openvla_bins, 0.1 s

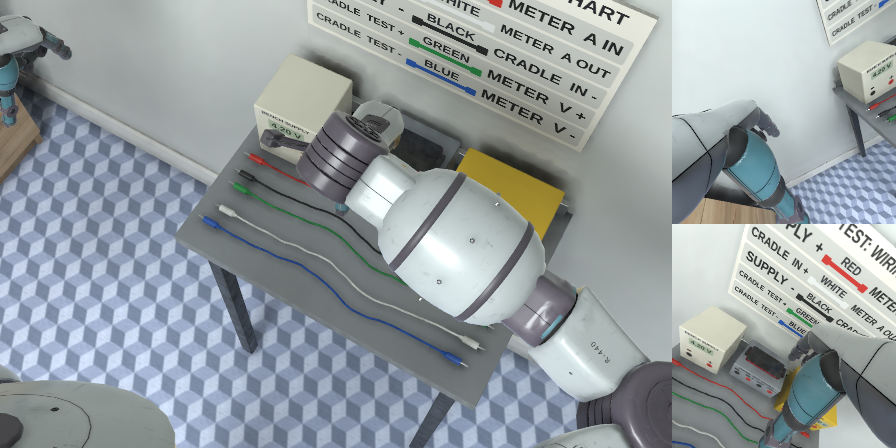R 45 -85 1134, 0 42 91, 49 -79 36, 85, tips 21 -14 152, 22 129 153, 9 54 93. L -476 -224 1232, 0 42 91, -49 79 -36, 85, tips 21 14 152, 21 -129 153, 9 -54 93. Base. Camera 1290, 0 -42 -91

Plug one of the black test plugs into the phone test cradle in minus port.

133 132 128 126 131 127 176 128 128 128 127 122 130 128 128 128 131 128 131 130 129 134 177 128 128 128 128 133 130 128 128 128 128 128 128
